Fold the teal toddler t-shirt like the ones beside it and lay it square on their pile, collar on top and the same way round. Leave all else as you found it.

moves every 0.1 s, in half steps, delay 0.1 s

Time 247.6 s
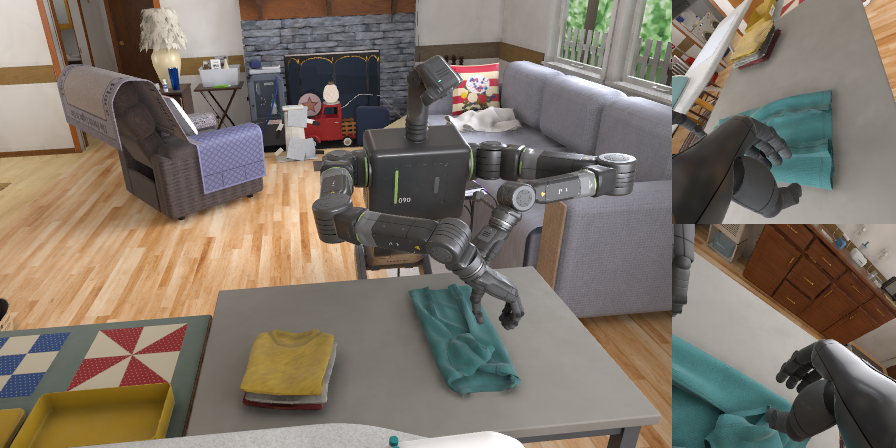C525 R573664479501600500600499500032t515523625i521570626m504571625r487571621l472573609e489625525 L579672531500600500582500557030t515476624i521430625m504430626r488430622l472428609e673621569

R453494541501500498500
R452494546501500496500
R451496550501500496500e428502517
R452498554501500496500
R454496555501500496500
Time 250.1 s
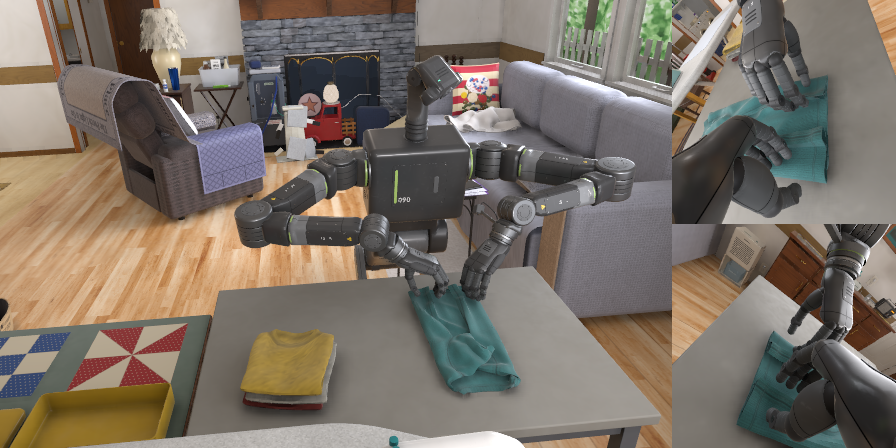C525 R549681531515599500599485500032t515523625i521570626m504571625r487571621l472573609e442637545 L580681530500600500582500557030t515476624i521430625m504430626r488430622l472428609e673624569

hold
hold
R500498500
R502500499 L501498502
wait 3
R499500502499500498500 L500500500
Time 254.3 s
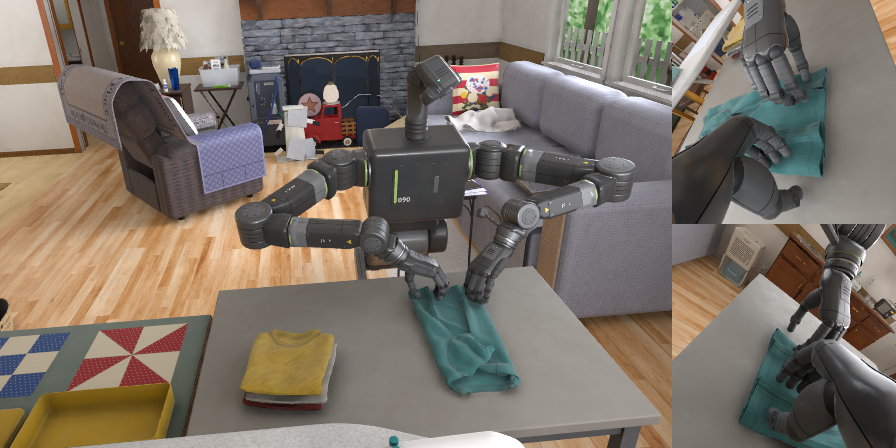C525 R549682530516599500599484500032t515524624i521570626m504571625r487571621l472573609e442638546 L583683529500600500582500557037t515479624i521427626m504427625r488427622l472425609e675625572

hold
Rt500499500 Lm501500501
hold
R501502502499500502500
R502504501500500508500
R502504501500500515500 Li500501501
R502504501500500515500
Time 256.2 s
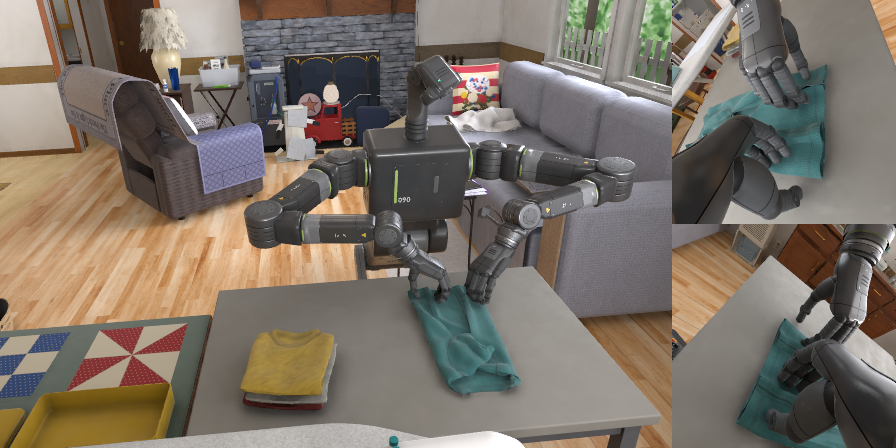C525 R549683530499600500600501500043t515518624i520576625m504575625r487576621l472578609e449635539 L583683529500600500582500557036t515479624i521428625m504428625r488427622l472425609e675625572

R504498501t500490500i500504501
R504498501t500494500 Lm501500501
R504498501i501499500m500502500 Li499501501
R506500500t500502500m500501500r500498500l500498500
R507500502t500511500i500497500m500498500r500494500l500495500
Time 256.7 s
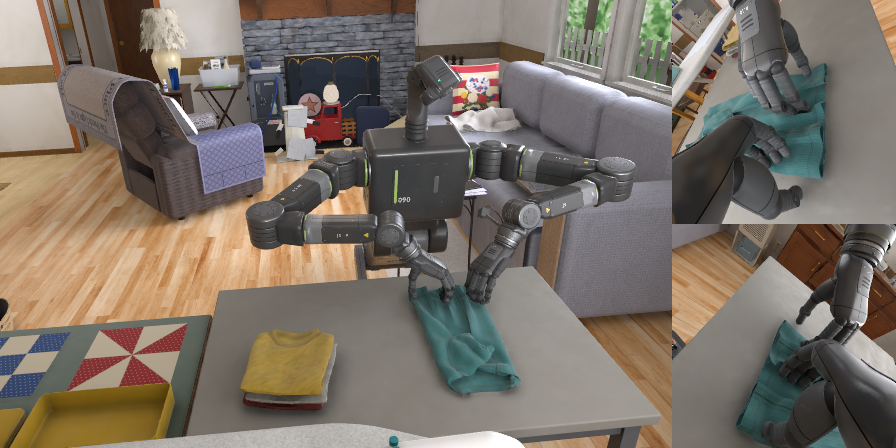C525 R551683530499600500600501500056t515508624i521579625m504580625r487579621l472581609e450635539 L583683529500600500582500557036t515479624i521428626m505428625r488427622l472425609e675625572

Rt501518499i500494500m500496500r500495500
R501498502t501522497i499491499m500495499l500497500
Rt501513498i500493499m500495499r500496500l500496500
Rt500504500m500495500r500494500l500494500 Li500500499m499500500
Rt499497501r500494500l500494500
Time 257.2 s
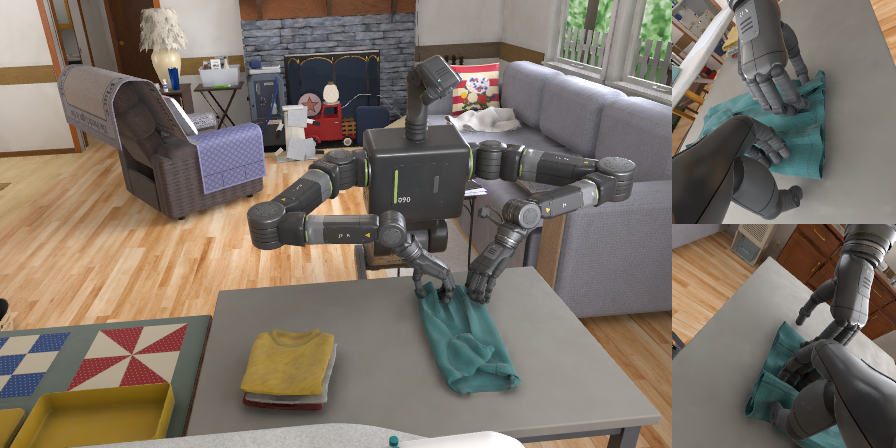C525 R551684530499600500600501500026t516530622i521570624m504573624r487571621l472574609e450635538 L583683529500600500582500557036t515479624i520428626m504428625r488427622l472425609e675625572

Rt499496501r500495500l500495500 Li501499500
Ri500499501m500498501r500496500l500496500
Rt500497501i500500501 Lm500499500
hold
Ri500499500m500498500r500498500l501498500
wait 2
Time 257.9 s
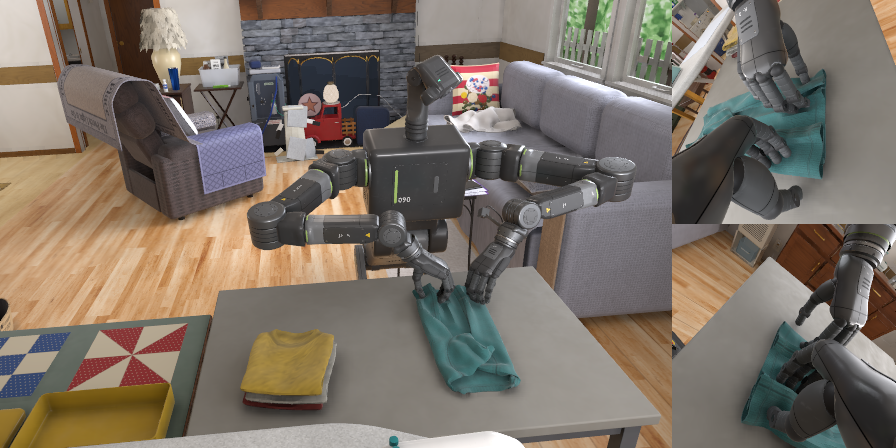C525 R551683530499600500600501500029t515525624i521569625m504569625r487564621l473566609e450635538 L583683529500600500582500557036t515479624i521428625m504427625r488427622l472425609e675625572

Rr500499500l500499500
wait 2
R499498502501498496500t500499500i500501500m500501500r500503500l500503500 Lm501500501
R499498502500498494500t500497500i500503500m500503500r500508500l500508500
R497496503499500490500t500496500i500504500m500505500r500510500l500510500
R497496503499500488500t500496500
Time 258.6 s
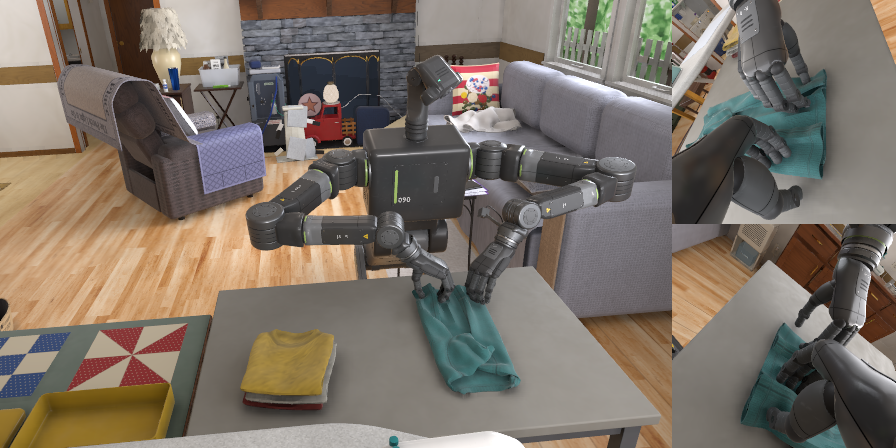C525 R551683531504600500600496501034t515522624i521571625m504572625r487571621l473573609e449636540 L583683529500600500582500557036t515479624i521428625m505428626r488427622l472425609e675625572

R497496503501500487500i500502500m500502500
R497496505501500487500
R497496505500500485500 Lm499499500
R497496505498500486500 Li499500500
R497498503499500490500t500500501
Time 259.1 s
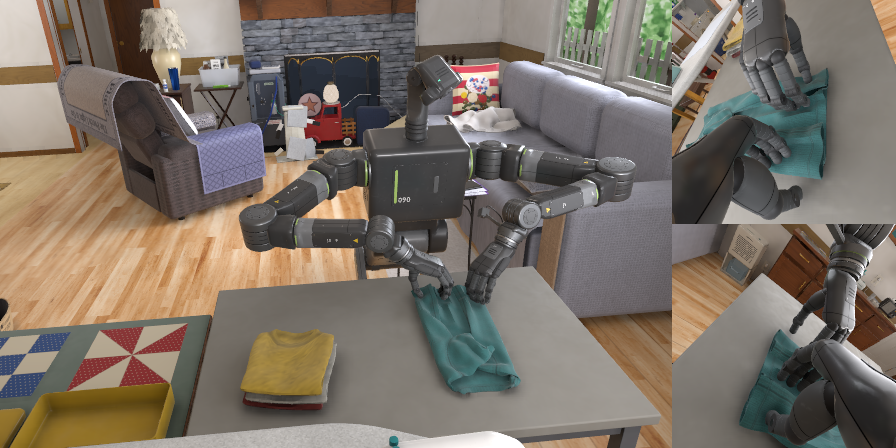C525 R551682531516599500599484500038t515520624i521573625m504573625r487574621l473576609e443639544 L583683529500600500582500557036t515479624i521428625m504428626r488427622l472425609e675625572

R499498502500500494500 Lm500499500
hold
hold
hold
R501500502500500506500t501505500i500497500m500496500r500496500l500496500 Li501500500
R501502502500502515500t500511500i500491500m500490500r500491500l500490500
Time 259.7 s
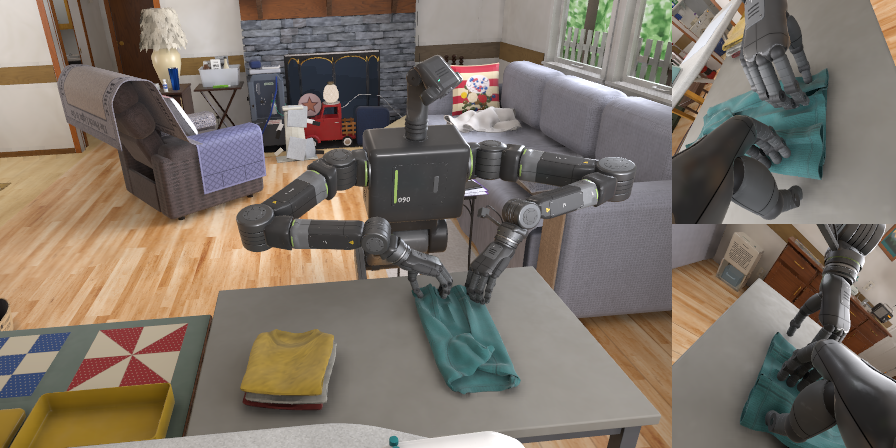C525 R551682531518598500598482500038t515520625i521573625m504573625r487574621l473576609e443639545 L583683529500600500582500557036t515479624i520428625m504428625r488427622l472425609e675625572

R501502502501502512500t500506500i500489500m500489500r500489500l500489500
R499500502500500506500t500506500i500495500m500494500r500495500l500495500
R494498502t500502499m500499500r500495500l500496500
R492498502499500498500t501510497i500497499m500498499r500495500l500495500
R490498503500500494500t502517495i500492498m500495498r500495500
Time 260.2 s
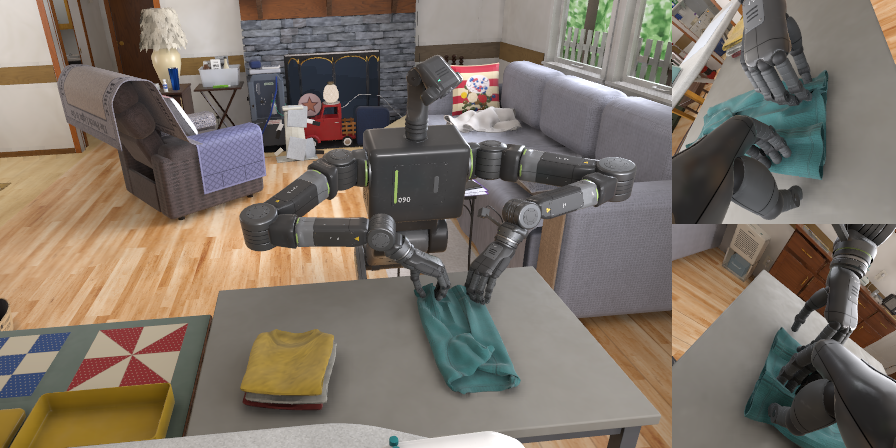C525 R550683531511599500599489500018t515530624i521564625m504563626r487562622l472564609e444638543 L583683529500600500582500557036t515479624i521428625m504427625r488427622l472425609e675625572

R490498503500500492500t502519494i500490497m500494498
R492498502500500492500r500498500l500499500
R492498500500500494500t500506498i499496499r500498500l500498500
Rt500501500i499497500m500499500r500498500
R498500501499500498500t500499501i500498500m500500501r500498500l500498500
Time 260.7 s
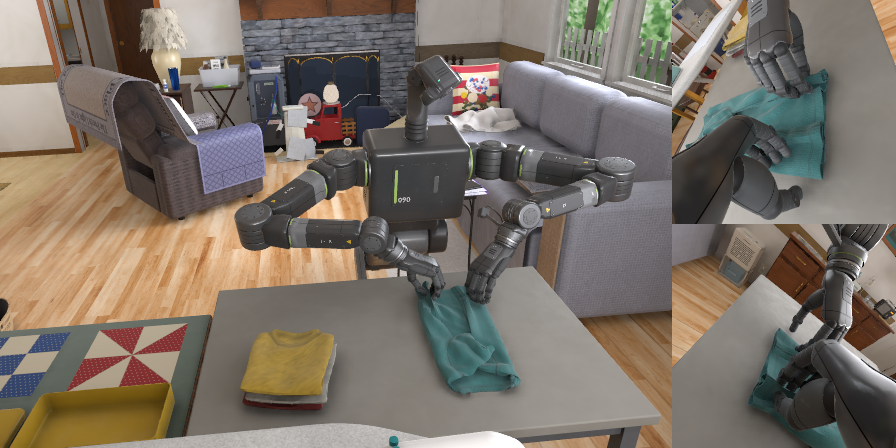C525 R548683531517599500599483500001t516543621i521559624m504558624r487557622l472559609e441639547 L583683529500600500582500557036t515479624i521428625m504427625r488427622l472425609e675625572

Rt500497502i500499500l500498500 Li499500500
Rt500497501r500498500
R499498502t500497501r500498500l500498500
hold
Rt500498501
Ri500500501
Rt500498500
Rt500499500r500499500 Li501500500
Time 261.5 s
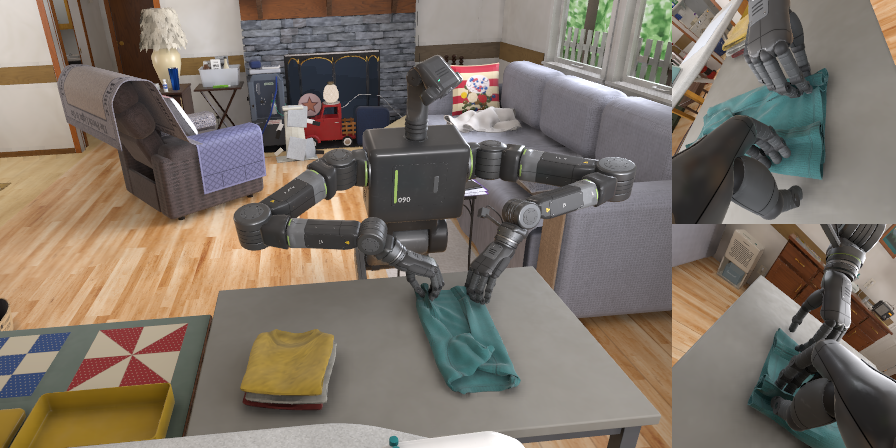C525 R548683531518598500598482500007t515537624i521559626m504558625r487555622l472556609e440639547 L583683529500600500582500557036t515479624i521428625m504427625r488427622l472425609e675625572

Rm500499500l500499500 Lm501500500
Rt500505499i500497499m500498500
Rt501512496i500494497m500496499
Rt502518493i500491496m501495498r500499500 Lm499500500
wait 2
Ri499491497
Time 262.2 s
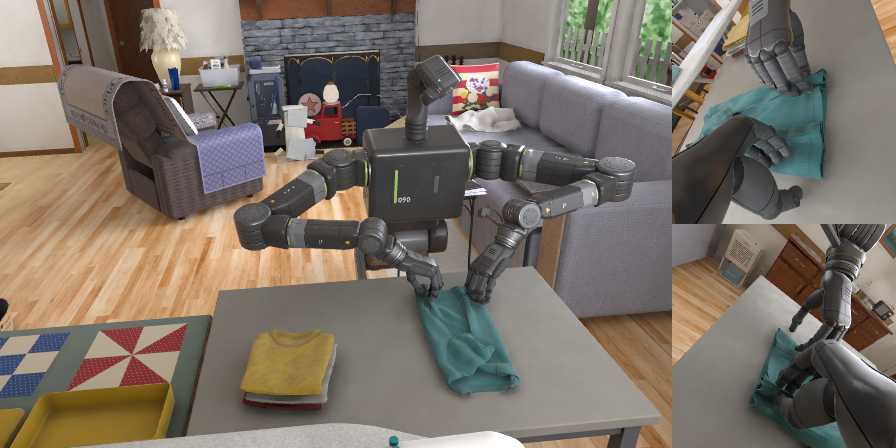C525 R548683531518598500598482500000t516542622i521557625m505556624r487554622l472555609e441639547 L583683529500600500582500557036t515479624i521428625m504428625r488427622l472425609e675625572

hold
Li499500500
Rm500496499
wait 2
R501496502r500499500l501499500
R502492501499500498500m500496498
R504486501499500496500
R506484500500500494500e498492499 Li500500501m501499501
R508486500500500492500
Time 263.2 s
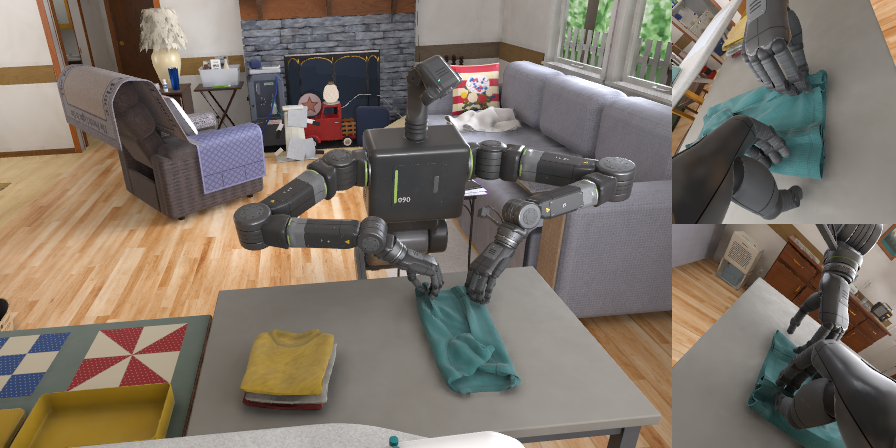C525 R549681531520598500598480500000t516542622i521557625m504555625r487553622l473554609e440639547 L583683529500600500582500557036t515479624i521428625m504428625r488427622l472425609e675626572

R513488501500500492500 Li501500500
R515492502500500492500 Li501499500
R517496502499500490500
R517500502499500490500
R517504502500500492500i500490497 Lm499500500
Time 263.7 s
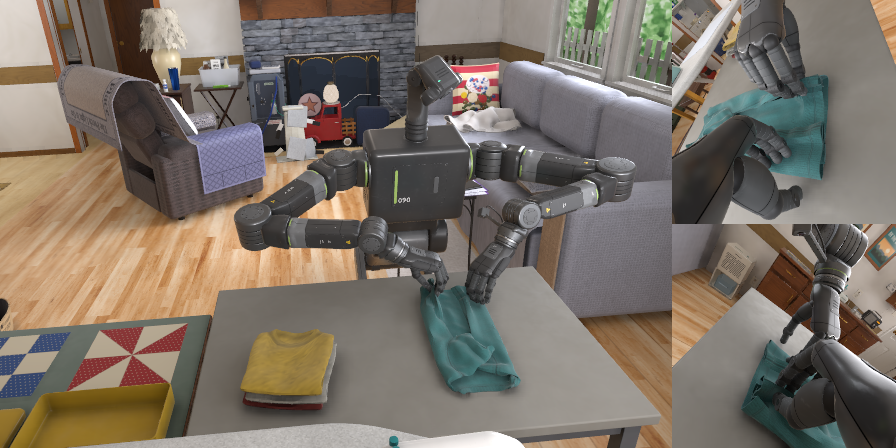C525 R553679531528596500596472500000t516542622i521558625m504555624r487553622l473554609e441640547 L583683529500600500582500557036t515479624i521428626m505428626r488427622l472425609e675626572

R513506501
R509506502499500498500 Li500499500
R504504501r500499500
R501502502t501514494
hold
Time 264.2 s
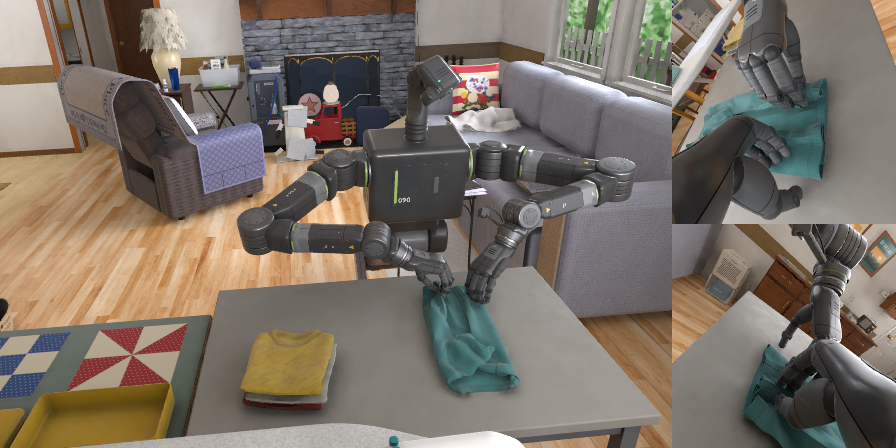C525 R556681531530595500595470500000t516542622i521557625m504555624r487552622l473554609e443642546 L583683529500600500582500557036t515479624i521428626m504428625r488427622l472425609e675626572

Li499499500
hold
R501496502499500496500t501510496i499493497m500498499r500502500l499502500
R502494501500500492500t500499500i499501499m500504500r500508500l499507500 Lm500499500
R502494501501500489500t499488502i500508500m500510501r500513500l498512500
R502494501499500490500t499485502i500509500m500510500r501509499l500510500 L500496500
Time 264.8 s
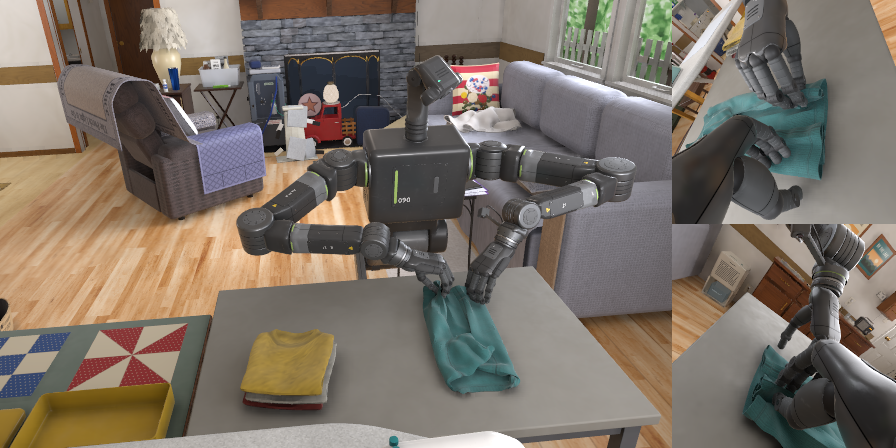C525 R557680531534594500594466500002t516541622i521558625m504558625r487557622l472559609e442643547 L583683529500600500582500557036t515479624i520427625m504428625r488427622l472425609e675626572

R502496501499502490500t500487502m500507501r500508500l500508500 L500494500i501500500
R504496501499500490500t500494500r500504500l501504500 L500490500
R504496501500500492500 L501488502m500501500
R503498503500500492500 L505486503
R505498503500500492500 L509486502
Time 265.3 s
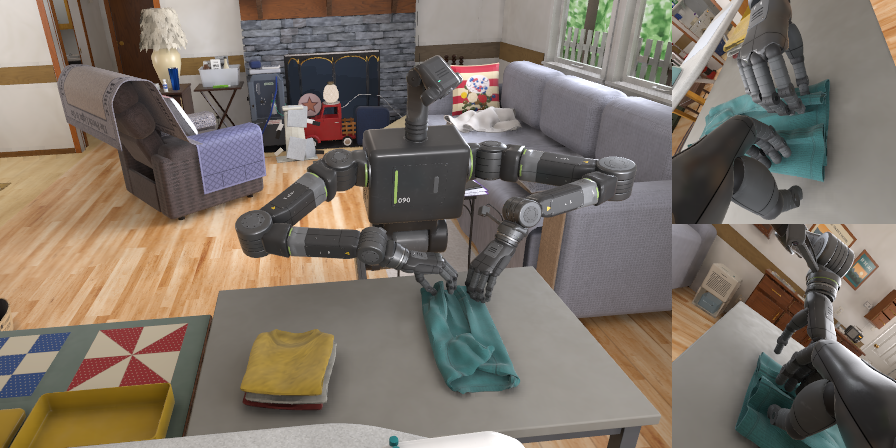C525 R558680531542591500591458500025t515527624i521567625m504566626r487567622l472569609e440646549 L583681529500600500582500557036t515479624i521427625m504427625r488427622l472425609e676625573

R509498504500500494500t500500501 L511486501
R512498505501500496500 L513488501
R514500505499500496500t500501500 L515488502
R513500503498500494500 L515492502
R516498504 L515494500
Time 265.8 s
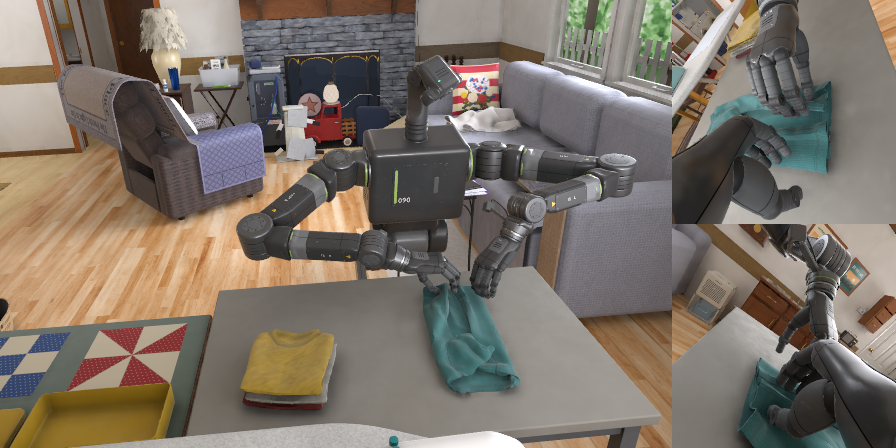C525 R561680532547588500588453500024t515527624i521567625m504566626r488567622l472569609e442648549 L587678529500600500582500557036t515479624i521427625m504428625r488427622l472425609e678624576

R514496505501500496500 L511496501
R511496503500500494500 L509498502
R506496500
L501498502
hold
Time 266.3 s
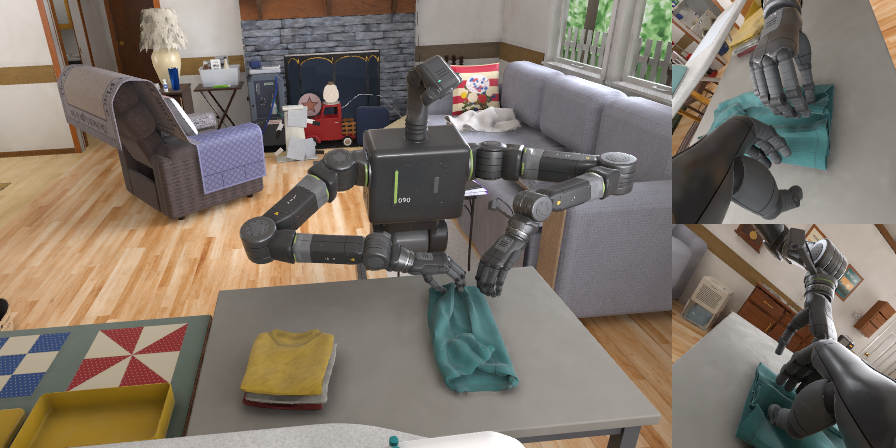C525 R564679532550586500586450500024t515527624i521567625m504566626r488567622l472569609e443650548 L589678529500600500582500557036t515479624i521427625m504428625r488427622l472425609e679624578

R499498502
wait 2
R497500503499500502500
R495502503499500504500
R490502503500500506500
R486502502500500506500
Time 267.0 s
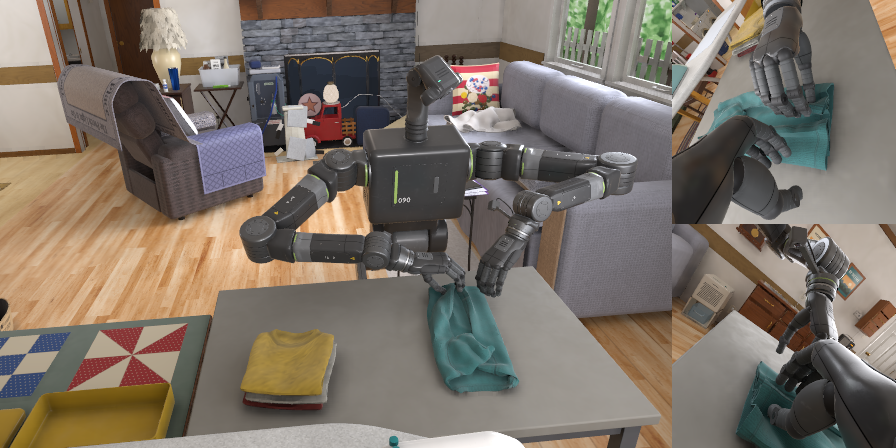C525 R563680532548588500588452500024t515528624i521567625m504566626r488567622l472569609e443649548 L589678529500600500582500557036t515479624i521427625m504428625r488427622l472425609e679624578

R482500503500500506500
R480500501500500508500
R480496501500500508500
R484494502501500510500
R489488505499500513500e500474492
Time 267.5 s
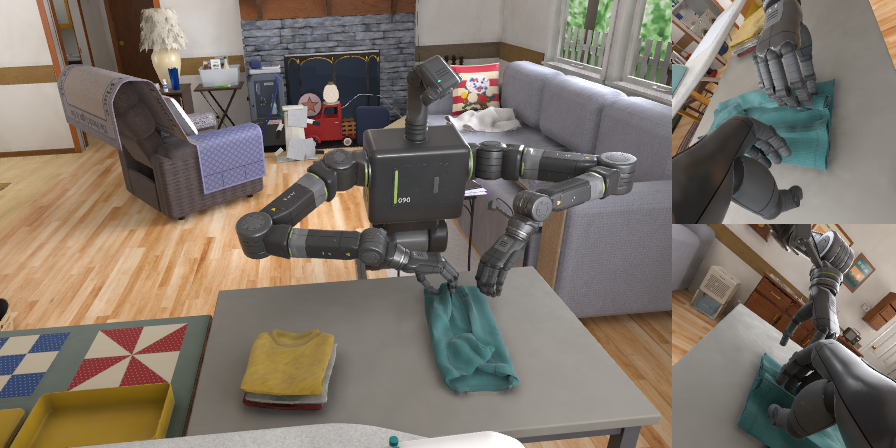C525 R558680532541591500591459500024t515528624i521567625m504566626r488567622l472569609e441646549 L589678529500600500582500557036t515479624i521427625m504428625r488427622l472425609e679624578

R493480504499500513500e505470486
R495478503499500513500
R497482505501500510500
R499484504500500506500
R499488502499500504500
